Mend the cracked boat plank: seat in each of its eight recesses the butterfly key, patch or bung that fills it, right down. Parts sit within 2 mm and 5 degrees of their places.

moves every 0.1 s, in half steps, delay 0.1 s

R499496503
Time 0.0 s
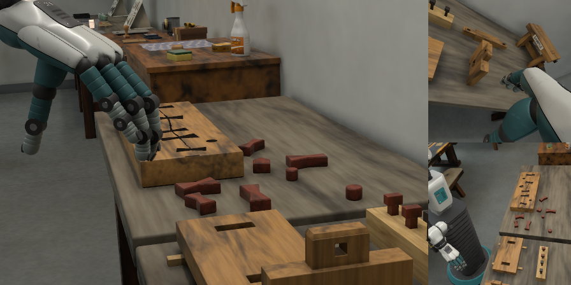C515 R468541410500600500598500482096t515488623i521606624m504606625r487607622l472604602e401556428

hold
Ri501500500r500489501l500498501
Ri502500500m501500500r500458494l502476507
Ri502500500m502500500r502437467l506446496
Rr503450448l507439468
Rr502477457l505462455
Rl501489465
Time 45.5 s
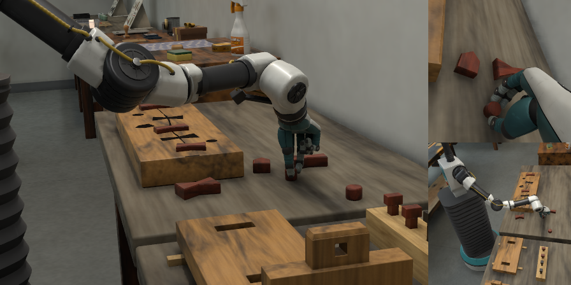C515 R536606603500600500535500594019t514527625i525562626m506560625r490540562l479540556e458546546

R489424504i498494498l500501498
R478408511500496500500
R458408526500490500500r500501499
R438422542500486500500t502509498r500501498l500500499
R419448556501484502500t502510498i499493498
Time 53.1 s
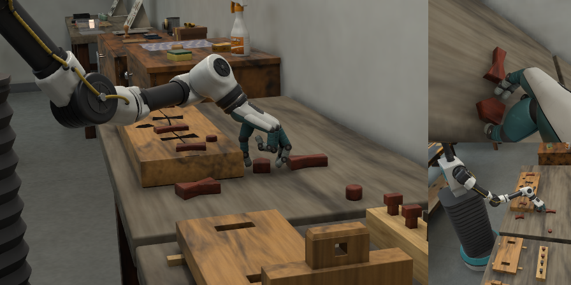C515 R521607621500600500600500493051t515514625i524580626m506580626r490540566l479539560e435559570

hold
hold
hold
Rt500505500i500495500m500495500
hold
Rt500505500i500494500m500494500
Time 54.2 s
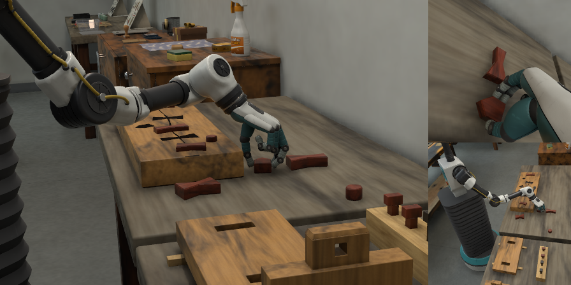C515 R522607621500600500600500493035t515520625i524570626m506570626r490540566l479539560e435559569

Rt500511498i499496499m500497498r500500497l501500497
hold
Ri499495499m500495499r500500497l501501497
Rt501509499r500500497l501500497
R498484501l500500498
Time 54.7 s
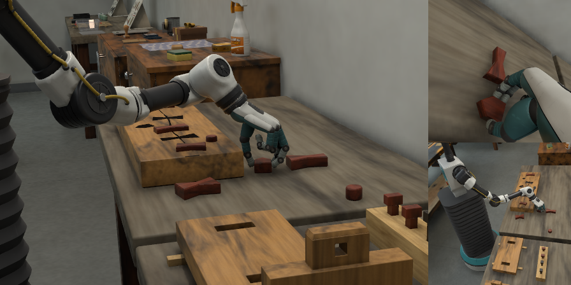C515 R522607621500600500600500493034t515521624i523570626m506570625r490540562l479540556e435559569

R500464500r500500497l500500498
R499436503499496498500
R492414509499492498500r500501497l500501498
R477406520500482500500
R457414535500466500500
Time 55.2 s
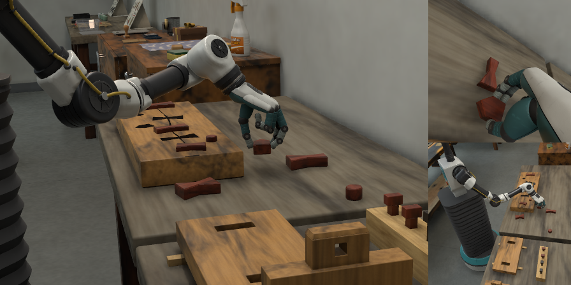C515 R521594622501600500600499496034t515521625i523570625m506570625r490541558l479540553e436559569

R441436545500452500500i500495499r500501498l500501499
R433464552500446500500
R432482554501442502500
R433490554499442503500r499502499l500501499
R433490554500442500500
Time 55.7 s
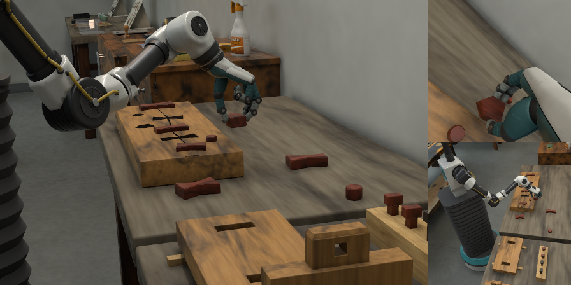C515 R506583634500600500592500539034t515521625i524569625m506570626r490542556l478541552e432561570

R434492555500442500500
R432494554500442500500
R430492555500444500500
R432492554503442501500
R437492552503442501500
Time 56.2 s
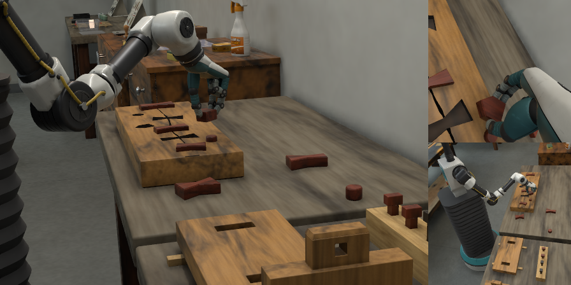C515 R490582648501600499562500578034t515521625i524569625m506570626r490543556l478542551e425563575

R440494554501442502500
R438496554500444500500
R436496555500442500500
R436498555500442500500
R436496555500442500500
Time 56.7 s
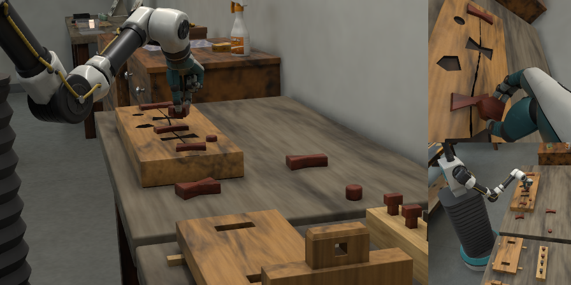C515 R474582662501600500516500599034t515521625i524569625m506570626r490543556l478542551e422560583

R434496555501442502500
R434496555501444502500
R433498554500444500500
R435506553502446499500
R442516547502452499500
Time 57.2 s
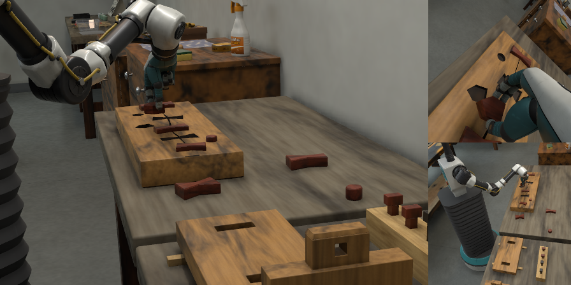C515 R460582675500600500471500596034t515521625i524569625m506570626r490543556l478542551e420552595

R456524538500464500500
R475528521500480500500
R490524508500492500500t502510498
hold
hold
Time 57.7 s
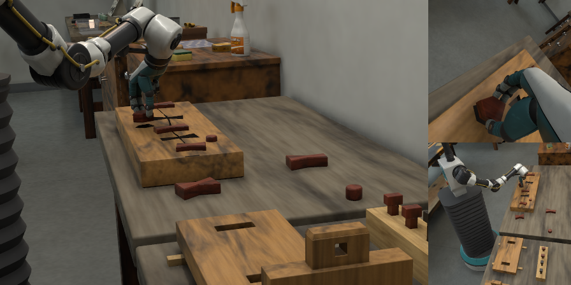C515 R451589683500600500446500584034t516521625i524570626m506570626r490543556l478542551e419546602

hold
R497500499503500497500
R497502499506502494500
R497506499508502493500
R497506499506502494500
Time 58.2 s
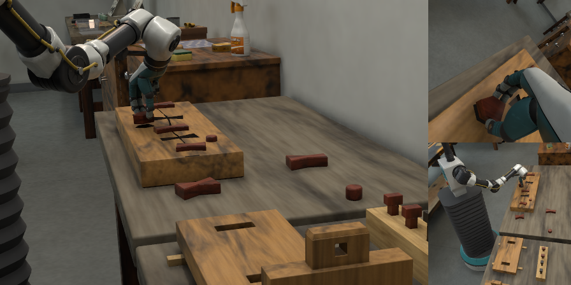C515 R451589683503600503447499585034t516521624i524570626m506570625r490543556l478542551e418547601

R497504499
R497500499501500497500
hold
Rt500509498
hold
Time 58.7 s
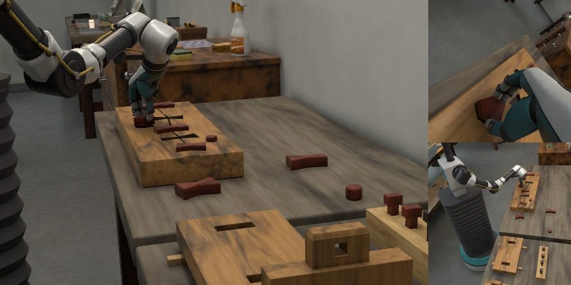C515 R452591683506600505447499585034t516521624i524570626m506570625r490543556l478542551e417549599

R498496501498500501500
R502498499495498504500
R504500499495498504500
R502506499
R498508501
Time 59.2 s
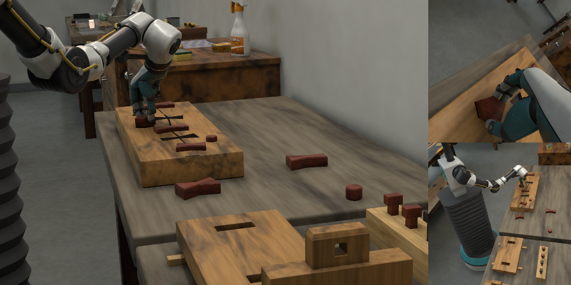C515 R452591683504600502446500584034t516521624i524570625m506570625r490543556l478542551e418548600

R497508499
R497508499
R497514499
R500512500
hold
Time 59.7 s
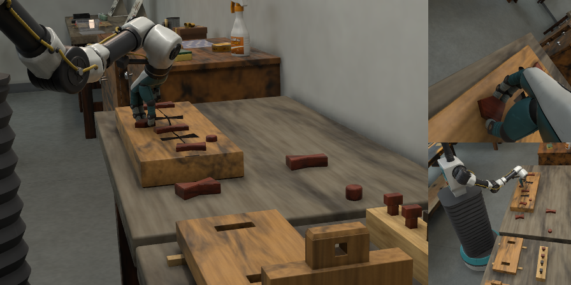C515 R452594683503600502446500584034t516521624i524569625m506570626r490543556l478542551e419548600

hold
Rt499507499i499497500m500497499
R500498500t500502500i500499500m500499500
R499496498t500499500i500501500m500501500
R499492498t500497500i500503500m500503500
R499474498t500495500i500505500m500505500
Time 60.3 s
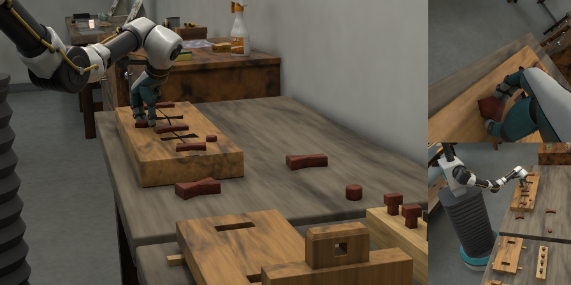C515 R452594683503600502446500584037t516519624i524571626m506571626r490543556l478542551e419548600

R504454494500504500500t499492500i500511500m500511500r500498504l501498503
R524442471500514500500t499496500i500508500m500508500l500499503
R550446446498528501500r500498507l500499504
R567464428498536501500r500500504l500499502
R573478421500540500500r500500502l501498504
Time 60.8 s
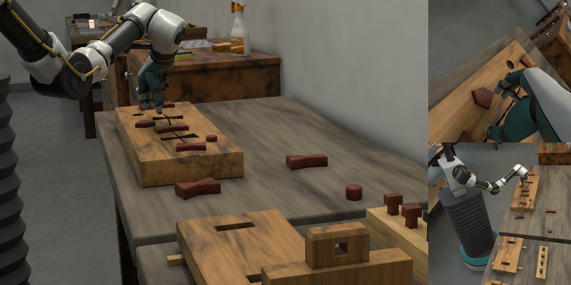C515 R459584676504600502458500591053t515513624i524581626m507581626r490541561l478541555e420550597

R577490416500542500500i499500500r500500502
R583494414500542500500l501499503
R582496410499542503500r500500502
R579496409499542503500r500500502l500500502
R577494407500542500500
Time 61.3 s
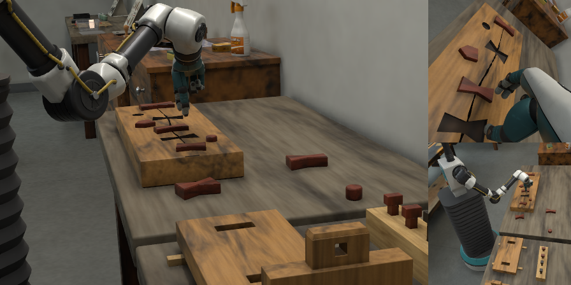C515 R480582654503600500493500600053t515513624i523581626m507581626r490541564l479538559e430559578

R576492412500542500500r500499501
R579494413500542500500
R580496417500542500500
R578500417500542500500
R579500419500542500500
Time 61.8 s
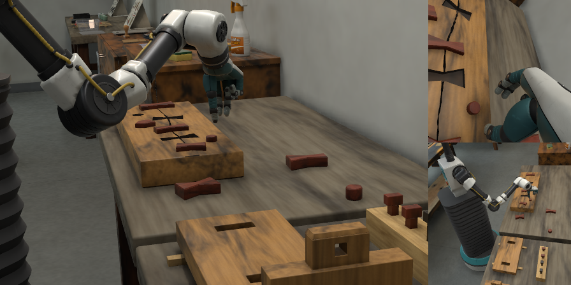C515 R500582632502600500530500595053t515513624i523581626m507581626r490540566l478539560e442559555

R579498419500542500500
R582494416500542500500
R583492418500542500500
R581490421500542500500
R577494422500542500500
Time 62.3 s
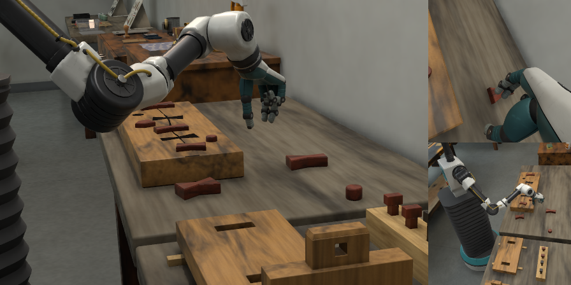C515 R521582611501600499562500578053t515513624i523581626m507581626r490540566l478539560e452552537

R579498419500542500500
R581500419500542500500
R580500417500542500500
R578498417499542498500
R576500416499542498500
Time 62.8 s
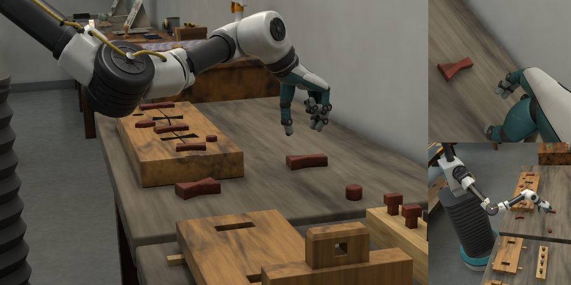C515 R542582590500600500586501550053t515513624i523581626m507581626r490540566l478539560e458543528

R578510417500542500500
R579524419500540500500
R560542434499532498500
R537554452499522498500
R515552474499512498500
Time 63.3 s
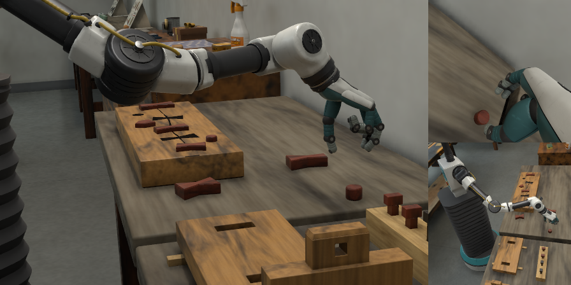C515 R560587572499600500598501522053t515513624i523581626m507581626r490540566l478539560e462539533

R503542489
R497524497
hold
hold
hold
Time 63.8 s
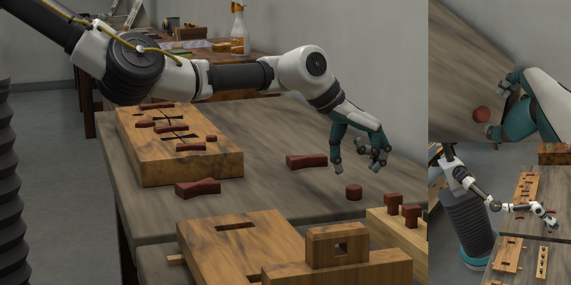C515 R562596568500600500599500516053t515513624i523581626m507581626r490540566l478539560e461541538

R493510504
R492524507
R494534506
R497534503
R496532501
R496526499
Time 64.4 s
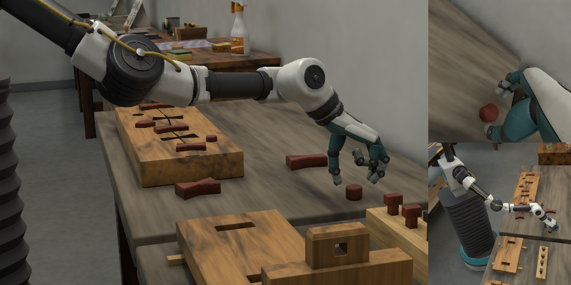C515 R562603569500600500599500516053t515513624i523581626m507581626r490540566l478539560e461542542

R496514499499500498500
hold
hold
hold
hold
hold
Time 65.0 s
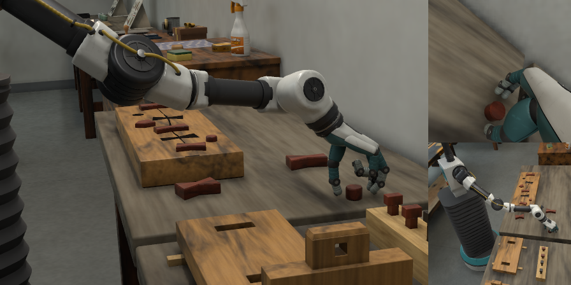C515 R562607569500600500599500517053t515513624i523581626m507581626r490540566l478539560e461542545

R496494499
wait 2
Rt500505500i500495500m500494500
hold
Rt500505500i500495500m500494500
Rt500504500i500495500m500494500
Rt500504500i500494500m500494500
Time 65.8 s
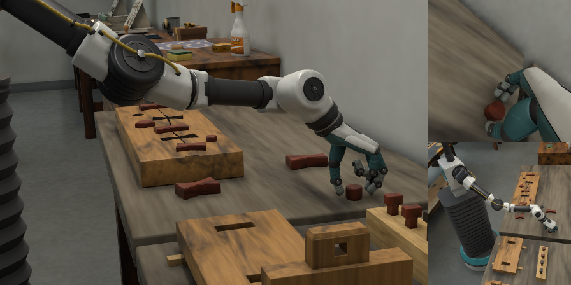C515 R562607569500600500599500517042t515518624i523575626m506574626r490540566l478539560e461542545

Rt500504500i500494500m500494500
Rt500504500i500494500m500494500
Rt500504500i500494500m500494500
Rt500504500i500494500m500494500
Rt499500500i500494500m500499499
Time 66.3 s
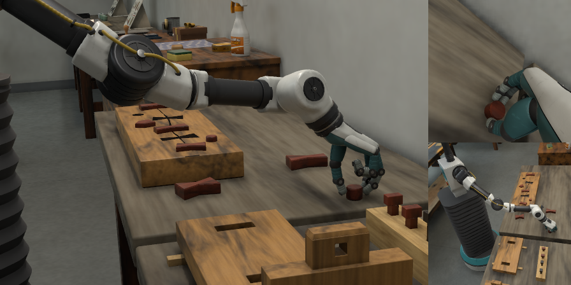C515 R562607569500600500599500516028t516523625i523566626m506566626r490540566l478539560e461542545

Rt499501500i500498500m500497499
Rt500507499i500498499m500496498l501501499
Rt501511498i500498499m500495499r500500497l501500497
Rt501509498l501500497
Rt501509498i500497499r500500497
R496492499i499496499m499494498r500500497l500500497
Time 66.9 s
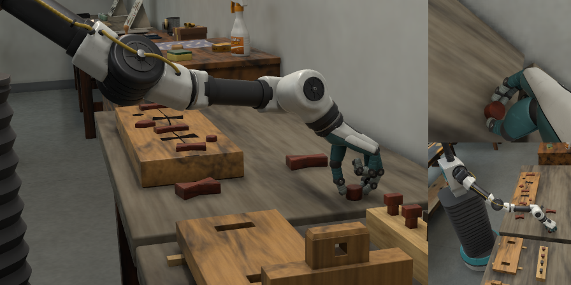C515 R562607569500600500599500516026t515524625i524564626m507565626r490540564l479539557e461542545

R494474500
R494450502r500500497
R492420507500498500500m500495498r500501498l500501498
R482402514500496500500
R463404535500490500500r500501499
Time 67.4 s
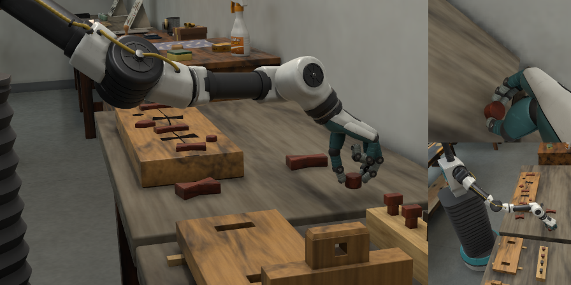C515 R561599570500600500599500517026t516524624i523564626m506564626r490540560l479539554e460542539

R445420556501482502500t501510498i500495499r500501498l500501499
R430444574501476502500t501511498m500494498
R419464581501474502500r500501498l500501499
R417486586501474502500l500501499
R417494586500474500500r500501499l500501499
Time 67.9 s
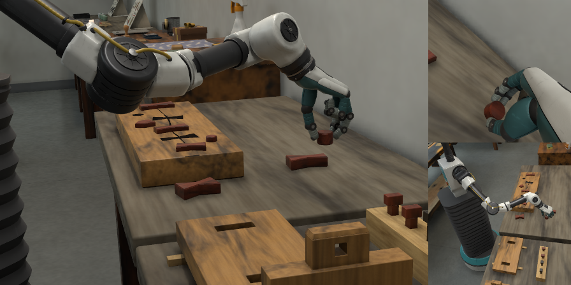C515 R548582584501600500595499532025t516524624i524563626m506564626r490541557l478541552e459543529

R419496588500474500500
R417492588500474500500
R419492588501474502500
R419496588501474502500
R421498585500474500500
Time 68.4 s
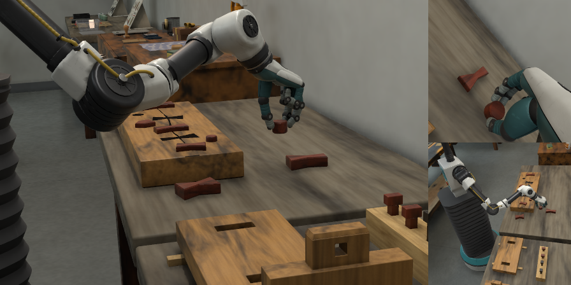C515 R528581606501600500585500552025t516524625i524563626m506564626r490542557l478542551e451552538

R419498588500474500500
R417500586500474500500
R417500586501474502500
R427498579501476502500
R438494569500478500500
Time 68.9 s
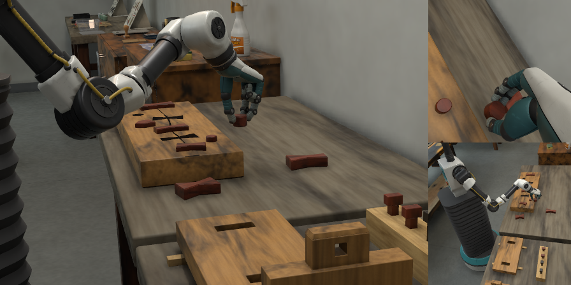C515 R508582628500600500572500570025t516524625i524563626m506564626r490542557l478542551e439561556

R456494550500484500500
R468496536500488500500
R483496518
hold
hold
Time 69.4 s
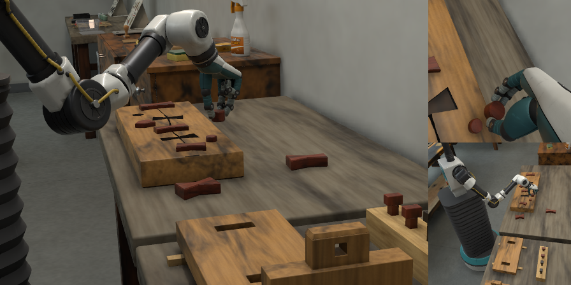C515 R498582641500600500562500579025t516524625i524563626m506564626r490542557l478542551e432562567

hold
hold
R498498501
hold
R500498500
hold
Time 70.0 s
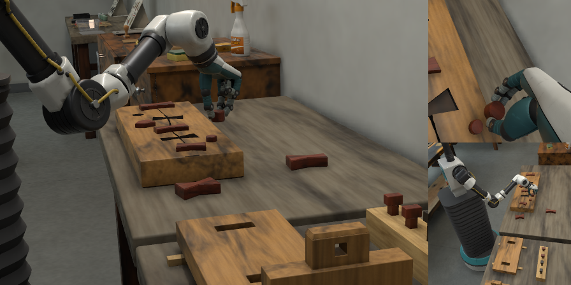C515 R498582641500600500562500579025t516524625i524563626m506564626r490542557l478542551e432562567

hold
Ri498495498m500495498r499501499
hold
B501498505
B504494518
B509489536
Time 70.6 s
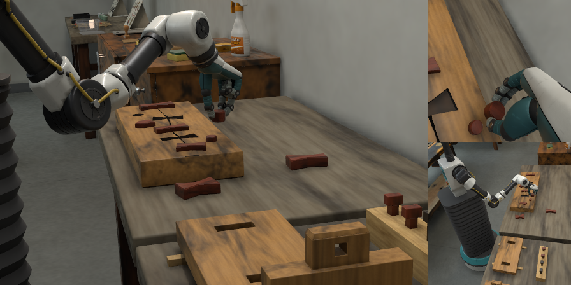C515 R498582641500600500562500579025t516524625i523563625m506564626r489543556l478542551e433562568

B513484551
B515481559
B515480560
R496496501 B513482554
B510487541
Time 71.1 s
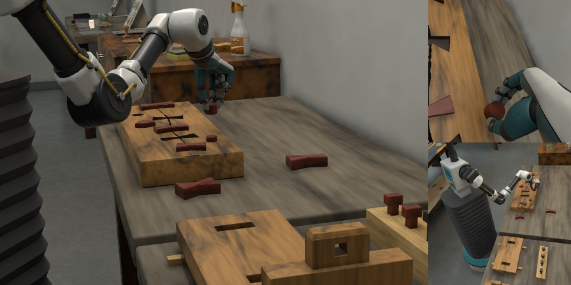C515 R493582667500600500546500589025t516524625i523563625m506564626r489543556l478542551e442562583

B505493522
hold
hold
hold
hold
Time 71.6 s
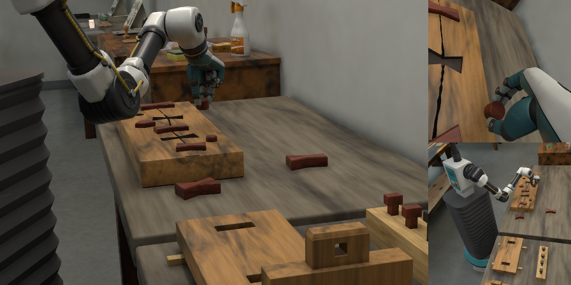C515 R488582678500600500539500592025t516524625i523563625m506564626r489543556l478542551e444562590

hold
hold
hold
hold
hold
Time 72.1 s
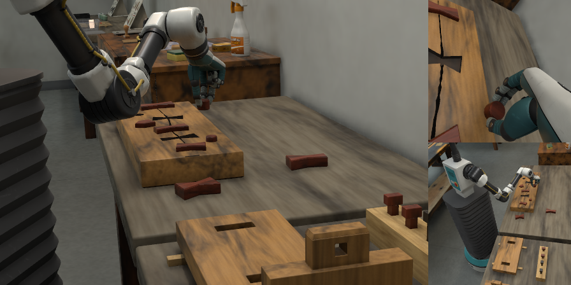C515 R489582678500600500539500592025t516524625i523563625m506564626r489543556l478542551e444562590

hold
R494496502
R481496513500492500500
R461496530500482500500
R439496552500472500500
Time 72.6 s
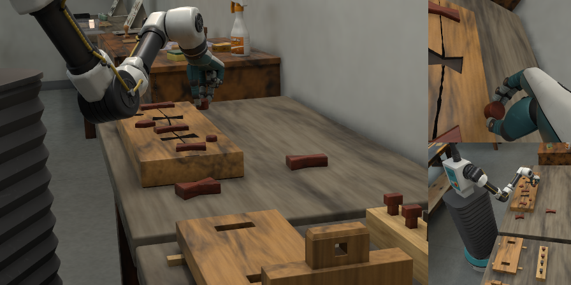C515 R487582679500600500538500593025t516524625i523563625m506564626r489543556l478542551e443562591

R424496569500466500500
R414498579500462500500
R412498579502460499500
R414496577502460499500
R413494575502460499500
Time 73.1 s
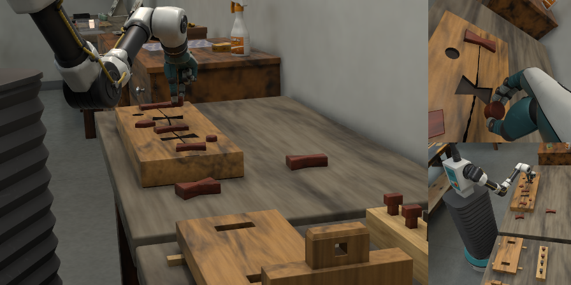C515 R469582696500600500509500600025t516524625i523563625m506564626r489543556l478542551e433557605

R411494574500460500500
R408498572500460500500
R417506567503464501500t500511498i500495499m500495499
R432516554503470501500
R456526533502482499500
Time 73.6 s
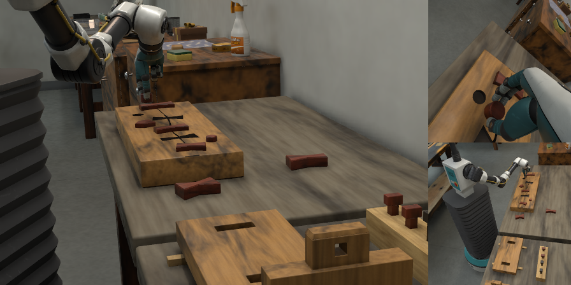C515 R448583715500600500475500597025t516524625i523563625m506564626r489543556l478542551e425545620

R476530516500492500500
R491520505500498500500
hold
hold
hold
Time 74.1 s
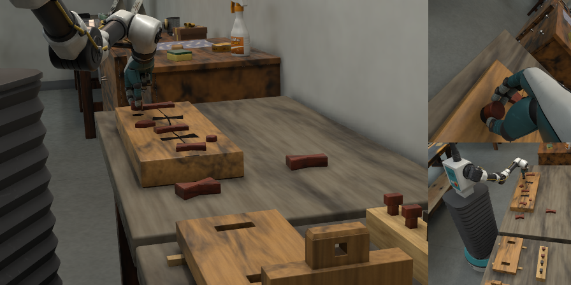C515 R442589720500600500466500594025t515524625i524564626m507565626r489543556l478542551e423540624

hold
R501506497504500499500
R503514495
R503512495504500499500
hold
hold
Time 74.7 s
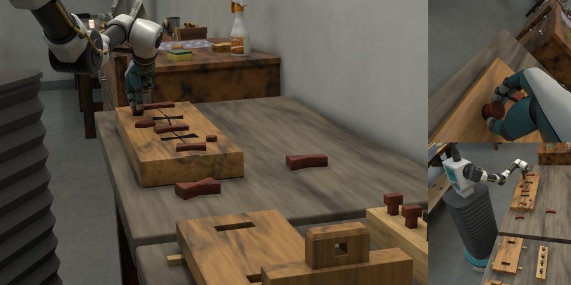C515 R443591719501600502466498594025t515524625i524563626m507565626r489543556l478542551e424542623

hold
R496496499499500498500
R495498497
R495502497
R497506497
R497508499
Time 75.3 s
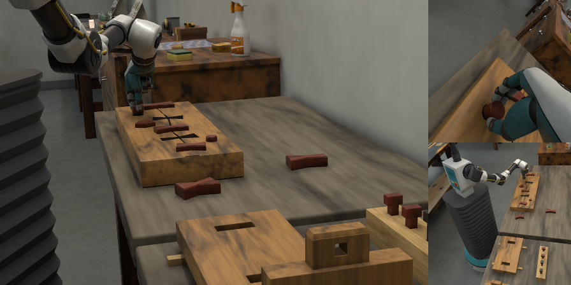C515 R443592719501600502466499594025t515524625i524563626m507565626r489543556l478542551e423542623

R500508500
R500506500
R500506500
hold
hold
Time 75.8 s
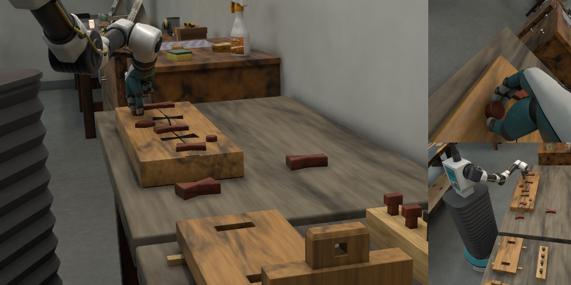C515 R443594719501600502466499594025t515524625i524563626m507565626r489543556l478542551e423542623

R499498498
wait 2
Rt500505499i499497499m500497499
Rt500499500i500499500m500499500
R500496500t500498500i500502500m500502500
R499492498t500496500i500504500m500505500
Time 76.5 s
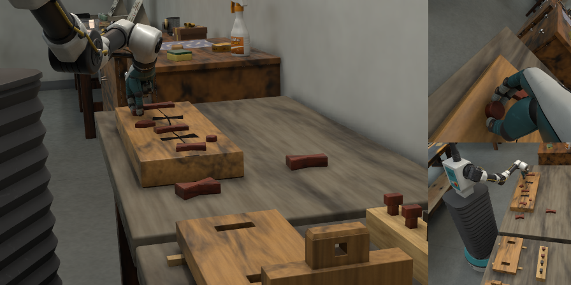C515 R443594719501600502466499594026t516523625i524564626m507565626r489543556l478542551e424542623

R499474498t499491500i500513500m500514499r500499502l500500501
R504454492i500514500r500500504l501497503
R526442477498498501500t499497500i500509500m500507499r500499505l500499503
R555446455i500502500r501497505l501498505
R577460441t500502500r501498504
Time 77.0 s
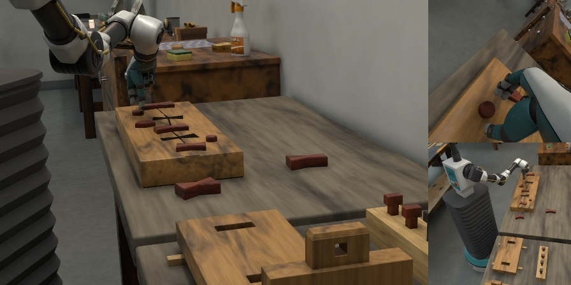C515 R445587718501600502466499594049t515514625i524578626m507578626r489542560l478540554e425543622

R586476434r500498503l501499504
R589490431498498501500r500500502
R585496432r500500502
R574498438499498503500l500500501
R566496445499498503500r500500501
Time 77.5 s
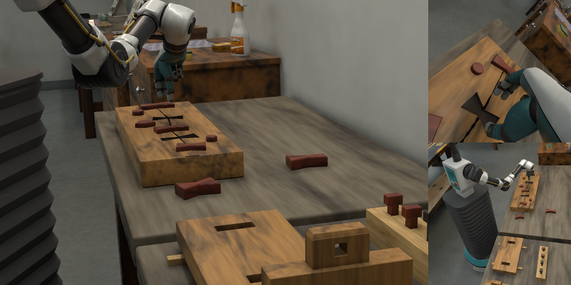C515 R466582702501600501465500594047t515516625i524577626m507578625r490540565l479539559e439549612

R553494455
R537494467
R518496484498500501500
hold
hold
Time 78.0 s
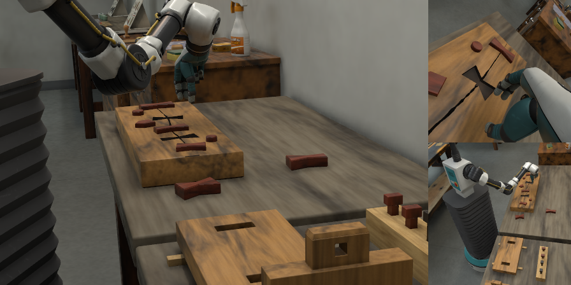C515 R479582692500600500464500593047t515516625i524577626m507578625r490540566l478539559e449551604

hold
hold
B501499495
B504495482
R499496498 B508490464
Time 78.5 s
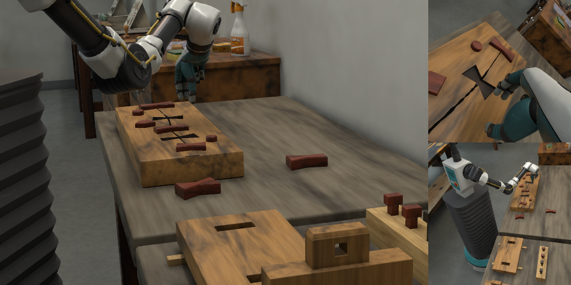C515 R479582692500600500464500593047t515516625i524577626m507578625r490540566l478539559e450550604

B512486449
B513484440
B513484439
B512486447
B509489460
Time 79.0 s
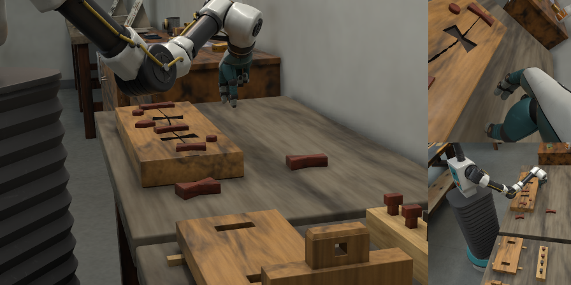C515 R509582673499600500482500598047t515516625i524577626m507578625r490540566l478539559e464550592

B504494479
hold
hold
hold
hold
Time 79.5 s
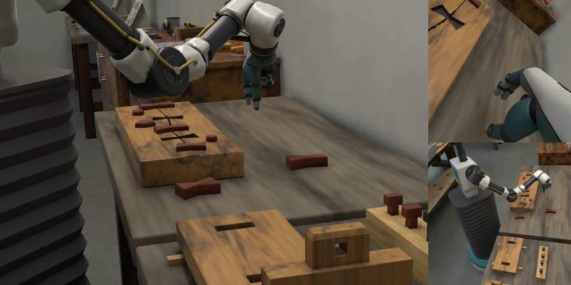C515 R519582663500600500490500599047t515516625i524577626m507578625r490540566l478539559e468551586

hold
hold
hold
hold
hold
